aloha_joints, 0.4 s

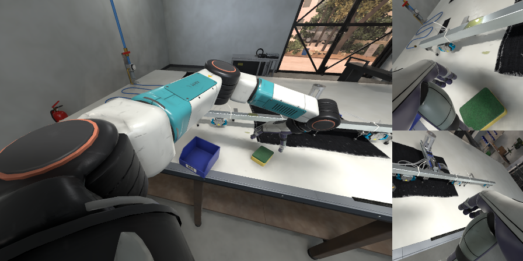R joints 114 18 -91 82 -106 81 -115, 623 9 346, 0 0 -100, 100 0 0, 93, tips 15 -10 122, 21 103 119, 4 105 123, -13 105 119, -28 101 98. L joints 96 33 -106 80 72 -105 142, 584 265 106, 0 0 -100, 10 -99 0, 93, tips 15 10 122, 21 -103 119, 4 -105 123, -13 -106 119, -28 -102 98. Torso joints 381. Camera 97 73 501, 41 67 -62, 85 -53 0
[1.669, 0.577, -1.851, 1.394, 1.251, -1.830, 2.477, 1.00, 0.015, 0.010, 0.122, 0.021, -0.103, 0.119, 0.004, -0.105, 0.123, -0.013, -0.106, 0.119, -0.028, -0.102, 0.098, 1.983, 0.322, -1.592, 1.434, -1.843, 1.418, -2.007, 1.00, 0.015, -0.010, 0.122, 0.021, 0.103, 0.119, 0.004, 0.105, 0.123, -0.013, 0.105, 0.119, -0.028, 0.101, 0.098, 0.381]

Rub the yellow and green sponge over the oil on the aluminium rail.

[1.598, 0.529, -1.848, 1.297, 1.244, -1.803, 2.517, 1.00, 0.015, 0.007, 0.122, 0.021, -0.102, 0.119, 0.004, -0.104, 0.123, -0.013, -0.102, 0.119, -0.028, -0.099, 0.100, 1.983, 0.322, -1.591, 1.432, -1.842, 1.418, -2.008, 1.00, 0.015, -0.010, 0.122, 0.021, 0.103, 0.119, 0.004, 0.105, 0.123, -0.013, 0.105, 0.119, -0.028, 0.101, 0.098, 0.380]
